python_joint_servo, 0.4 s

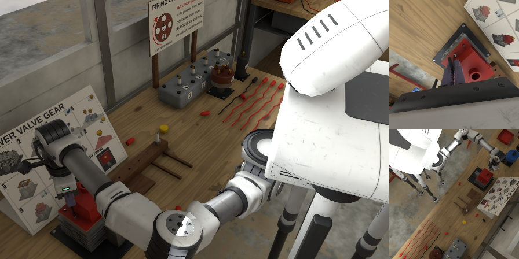R joints -73 106 82 99 74 95 -67, 709 186 194, 0 1 -100, 64 -77 0, 4. Torso joints 643. Base. Camera 256 667 957, 20 -74 -64, -95 -30 5
arm.servo_j([-1.271, 1.843, 1.435, 1.721, 1.289, 1.662, -1.170])
arm.gripper.move(0.004)
torso.move(0.643)
base.move(0.000, 0.000, 0.000)

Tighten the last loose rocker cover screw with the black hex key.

arm.servo_j([-1.258, 1.769, 1.380, 1.719, 1.347, 1.730, -0.219])
arm.gripper.move(0.000)
